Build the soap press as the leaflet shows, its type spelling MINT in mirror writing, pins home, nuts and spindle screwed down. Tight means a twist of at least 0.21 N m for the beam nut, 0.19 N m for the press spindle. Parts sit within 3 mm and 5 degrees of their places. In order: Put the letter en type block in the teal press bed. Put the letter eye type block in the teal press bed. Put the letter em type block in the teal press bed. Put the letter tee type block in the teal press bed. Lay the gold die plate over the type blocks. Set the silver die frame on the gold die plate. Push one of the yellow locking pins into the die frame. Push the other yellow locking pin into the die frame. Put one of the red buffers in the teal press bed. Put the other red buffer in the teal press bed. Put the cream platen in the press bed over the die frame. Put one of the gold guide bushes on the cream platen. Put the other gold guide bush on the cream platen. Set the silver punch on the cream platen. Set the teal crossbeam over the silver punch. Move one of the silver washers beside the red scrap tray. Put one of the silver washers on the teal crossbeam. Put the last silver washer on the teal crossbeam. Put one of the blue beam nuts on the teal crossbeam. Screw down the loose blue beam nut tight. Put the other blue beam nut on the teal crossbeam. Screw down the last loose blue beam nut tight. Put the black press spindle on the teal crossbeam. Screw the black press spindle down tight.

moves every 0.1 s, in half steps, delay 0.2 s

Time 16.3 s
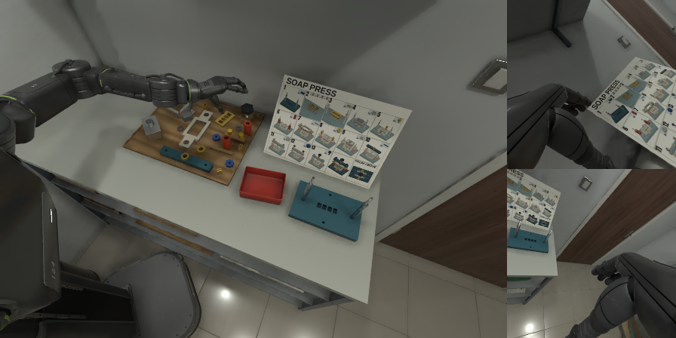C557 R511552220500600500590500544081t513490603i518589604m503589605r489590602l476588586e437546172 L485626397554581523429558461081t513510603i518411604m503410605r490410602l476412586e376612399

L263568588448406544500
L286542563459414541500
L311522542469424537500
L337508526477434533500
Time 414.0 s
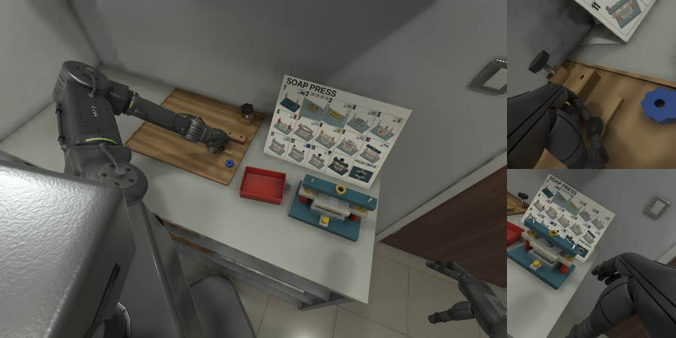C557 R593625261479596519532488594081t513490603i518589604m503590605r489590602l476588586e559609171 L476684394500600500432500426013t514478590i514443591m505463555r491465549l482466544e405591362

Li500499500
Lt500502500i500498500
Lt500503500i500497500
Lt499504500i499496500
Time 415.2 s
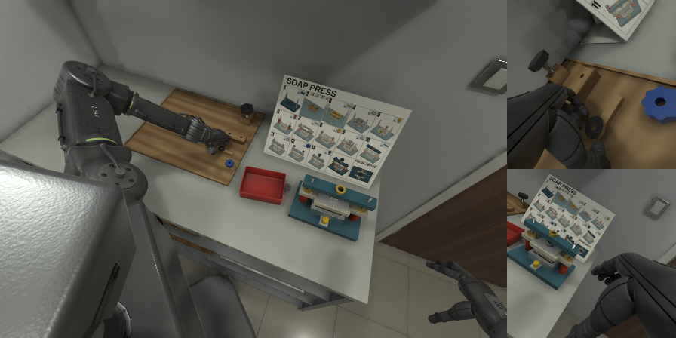C557 R593625261479596519532488594081t513490603i518589604m503590605r489590602l476588586e559609171 L476684394500600500432500426024t513486590i513435591m505464562r491466554l483468548e405591362

L499474496
L500466497
L499464499l500499501
L499466499
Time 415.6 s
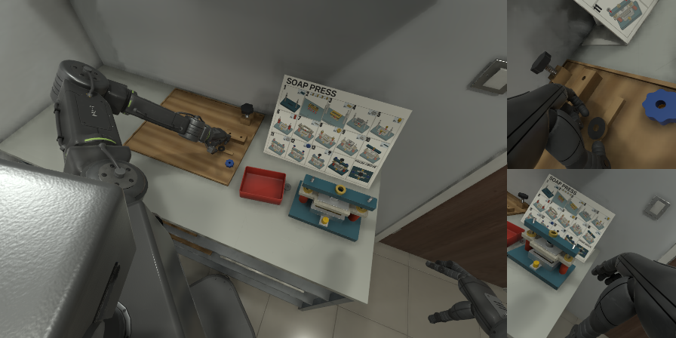C557 R593625261479596519532488594081t513490603i518589604m503590605r489590602l476588586e559609171 L476682394500600500432500426024t513486590i513435591m505464562r491466555l482468549e404590362

L499476499
hold
hold
hold
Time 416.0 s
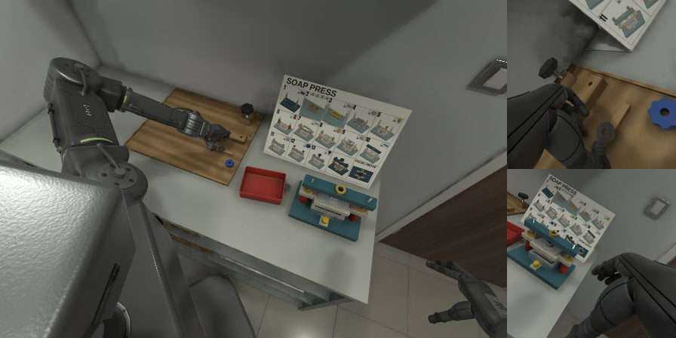C557 R593625261479596519532488594081t513490603i518589604m503590605r489590602l476588586e559609171 L476677394500600500432500426024t513486590i513435591m505464562r491466555l482467550e402587360

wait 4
L500500497
hold
hold
hold
Li500500501
Lt500502504i500497506m500500505
Lt501509511i501488512m499497520
Lt501517513i502481512m499478537
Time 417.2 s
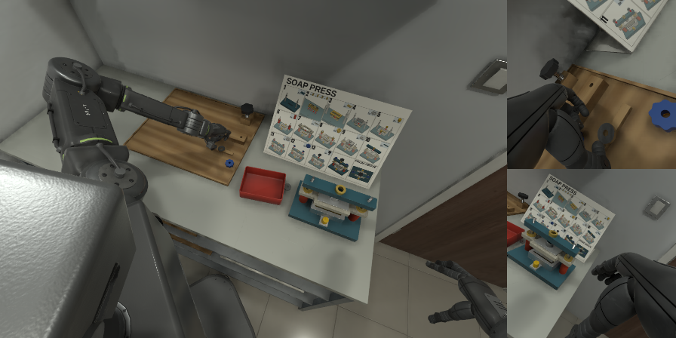C557 R593625261479596519532488594081t513490603i518589604m503590605r489590602l476588586e559609171 L476677394500600500432500426024t513486590i513435591m505464562r491466555l482467550e402587360

Lt500521508i504481506m500451536
Li505491502m501451521
Lt499507500i505496500
Lt499503500
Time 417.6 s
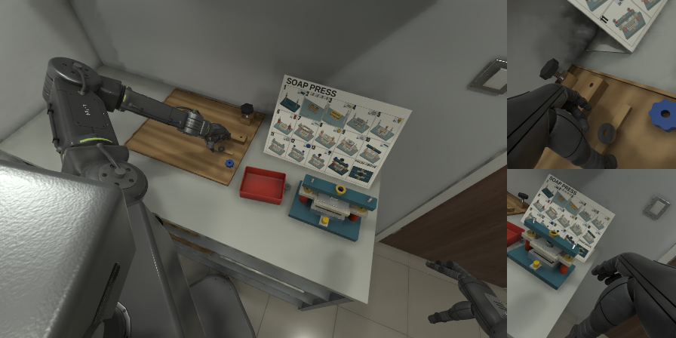C557 R593625261479596519532488594081t513490603i518589604m503590605r489590602l476588586e559609171 L476677394500600500432500426061t514502604i515415605m504443600r491466555l482467550e402587360

hold
Lt500493501i500503501m500503500
Lt500488501i500509501m500510500
L501500499t500485501i500512501m500512500
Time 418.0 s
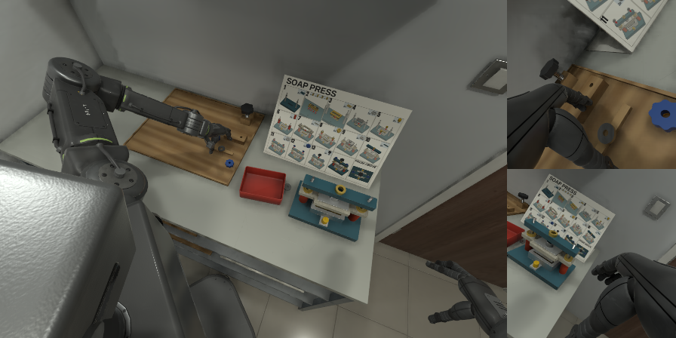C557 R593625261479596519532488594081t513490603i518589604m503590605r489590602l476588586e559609171 L476677394500600500432500426081t513510603i520412605m505411605r491466555l482467550e402587360

L501502499499498499500t500488500i500510500m500512500
L501504499499496499500t500489500i500509499m500512500
L503506497500494500500t500494500i500509500m500510500
L503508497t500496500i500503500m500505500
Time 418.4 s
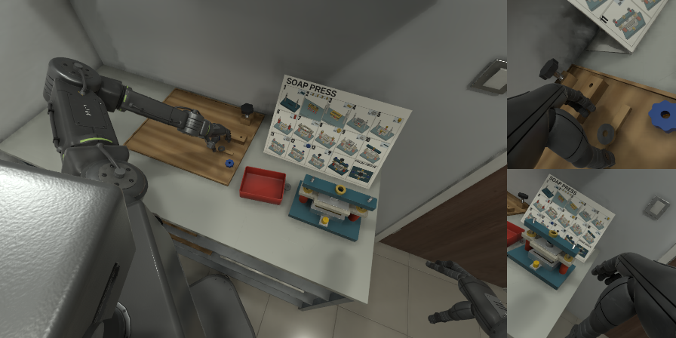C557 R593625261479596519532488594081t513490603i518589604m503590605r489590602l476588586e559609171 L476677394500600500433500426056t513493605i520425606m505425605r491466555l482467550e402588360

L502514496500496500500i500504500m500503500
L500518497t500496500i500501500
L500518497t500499500i500502500
L499516499t500498500i500502500m500502500
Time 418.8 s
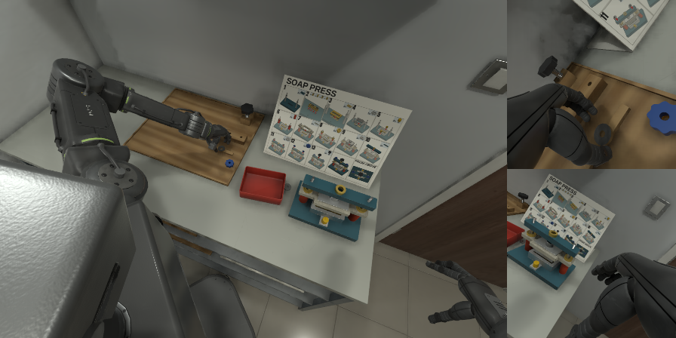C557 R593625261479596519532488594081t513490603i518589604m503590605r489590602l476588586e559609171 L477679394500600499434500424043t513488605i520432606m505433605r491466555l482467550e403588361

Lt500501500m500501500
hold
Lm500499500
hold
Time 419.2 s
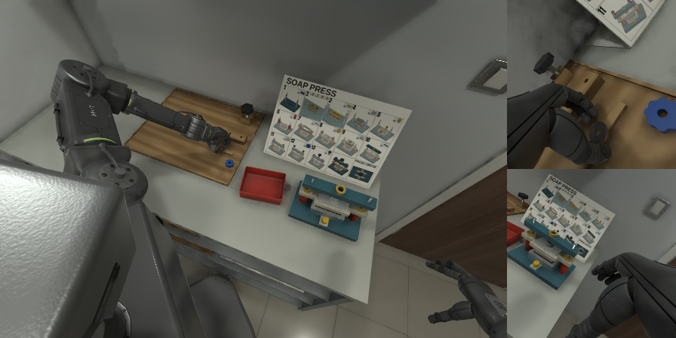C557 R593625261479596519532488594081t513490603i518589604m503590605r489590602l476588586e559609171 L477681394500600499435500424040t513487605i520434606m505435605r491466555l482467550e404590362

hold
L500500497
L500502497t500497500i500504500m500503500
Lt500492500i500509500m500509500
Lt500488500i500513500m500512500
Lt500488500i500506500m500511500
Lt500495500i500506500m500505500
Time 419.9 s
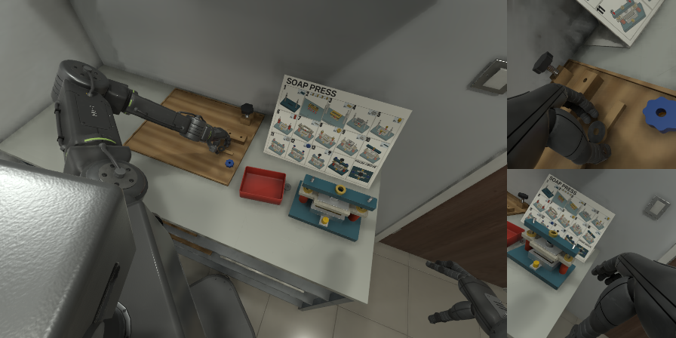C557 R593625261479596519532488594081t513490603i518589604m503590605r489590602l476588586e559609171 L477682394500600499435500424034t513484605i520438606m505437605r491466555l482467550e405590362

Lt500497499i500503499m500502499
Lt500492497i499505498m500504497r500500498l500500499
Lt501487496i499506498m500505497l501500498
Lr500500497
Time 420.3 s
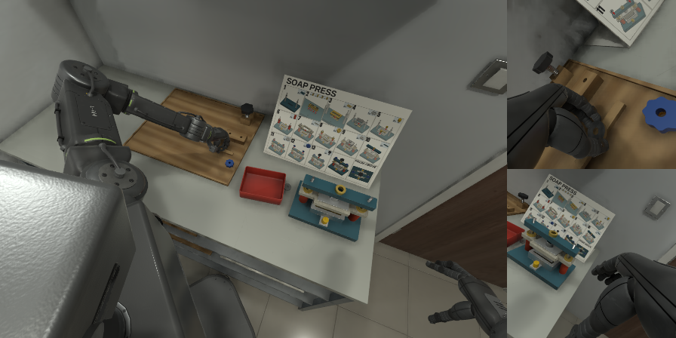C557 R593625261479596519532488594081t513490603i518589604m503590605r489590602l476588586e559609171 L477682394500600499435500424023t513480605i520445606m505444606r491466555l482467550e405590362

Lt501487496i499507498m500506498l501500498
Lt501488497r500500498l501500498
Lr500500498l500500498
hold
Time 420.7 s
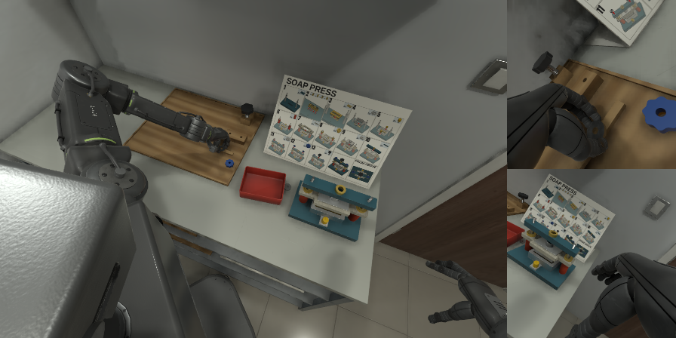C557 R593625261479596519532488594081t513490603i518589604m503590605r489590602l476588586e559609171 L477682394500600499435500424021t513478604i520445605m505444605r492466553l483467548e405590362

Lr500500498l500500498
hold
Lr500499498l500499498
hold
L499496499
L500488497r500499498l500499499
L504474493
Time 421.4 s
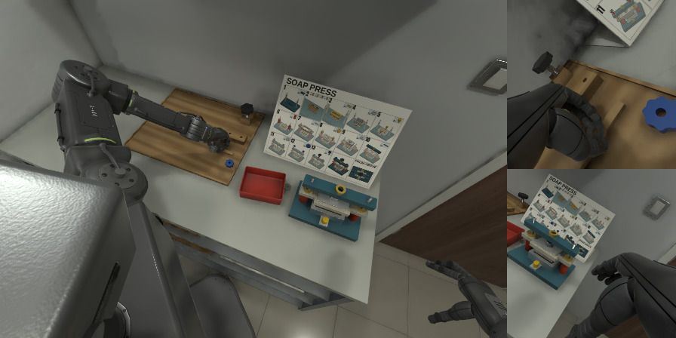C557 R593625261479596519532488594081t513490603i518589604m503590605r489590602l476588586e559609171 L477682394500600499435500424021t513478604i520446605m505444605r492466549l482466544e405590362

L518456478
L532438464500498500500
L552422445500496500500
L570414431500494500500
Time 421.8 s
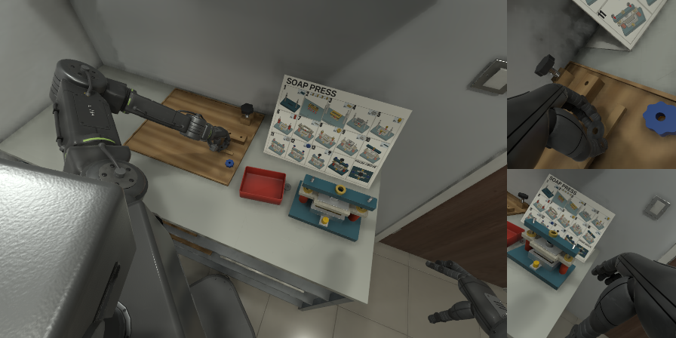C557 R593625261479596519532488594081t513490603i518589604m503590605r489590602l476588586e559609171 L478679393500600499435500424021t513478604i520446605m505444605r492465547l482465543e404589361

L584414423
L592418420500496500500
L599422422
L607426423
